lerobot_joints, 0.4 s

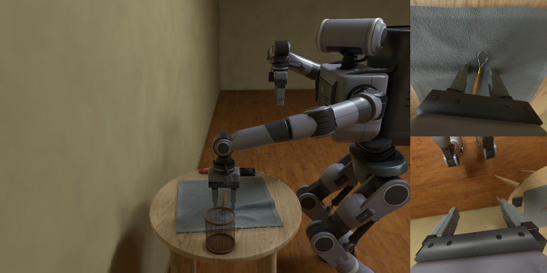R joints 112 3 -80 89 -68 101 -89, 339 37 969, 0 0 -100, 0 100 0, 94. L joints 93 47 -113 46 -75 77 87, 547 495 738, 0 2 -100, 100 1 0, 46. Torso joints 220. Camera 493 1407 1312, 11 -93 -35, -99 -11 -3
{"right_j1.pos": 112.1, "right_j2.pos": 2.6, "right_j3.pos": -79.7, "right_j4.pos": 89.3, "right_j5.pos": -67.6, "right_j6.pos": 100.8, "right_j7.pos": -89.2, "right_grip.pos": 100, "left_j1.pos": 93.2, "left_j2.pos": 46.8, "left_j3.pos": -112.7, "left_j4.pos": 45.6, "left_j5.pos": -74.9, "left_j6.pos": 77.2, "left_j7.pos": 87.2, "left_grip.pos": 49, "t1.pos": 220.2}

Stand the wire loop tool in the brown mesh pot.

{"right_j1.pos": 112.1, "right_j2.pos": 2.6, "right_j3.pos": -79.7, "right_j4.pos": 89.3, "right_j5.pos": -67.6, "right_j6.pos": 100.8, "right_j7.pos": -89.2, "right_grip.pos": 100, "left_j1.pos": 93.2, "left_j2.pos": 46.8, "left_j3.pos": -112.7, "left_j4.pos": 45.6, "left_j5.pos": -75.0, "left_j6.pos": 77.2, "left_j7.pos": 87.2, "left_grip.pos": 27, "t1.pos": 220.2}
